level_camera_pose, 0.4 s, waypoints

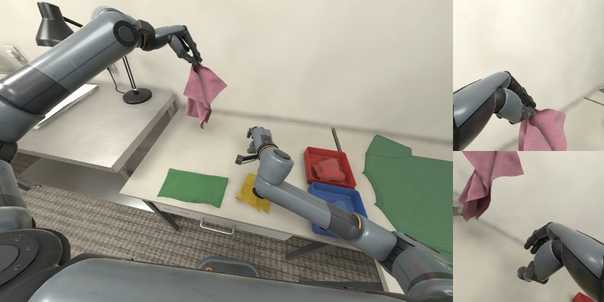R 94 441 409, -17 86 48, 16 -46 87, 40, tips 16 19 124, 26 75 125, 6 75 125, -13 41 67. L -97 191 550, 60 79 13, -38 42 -83, 0, tips 15 -37 124, 24 -49 125, 6 -49 124, -14 -43 56. Base. Head 6 50. Camera 1422, 0 77 64, 100 0 0
R524610352483586548516454587040t500500500i500500500m500500500r500500500 L476548387560579513462542417000t500500500i500500500m500500500r500500500 B500500500 E500500

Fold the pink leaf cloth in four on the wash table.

R526600358458583538506461592037t500502500i500499500m500499500 L476548387560579512462542417000t505474489i499513495m500511494
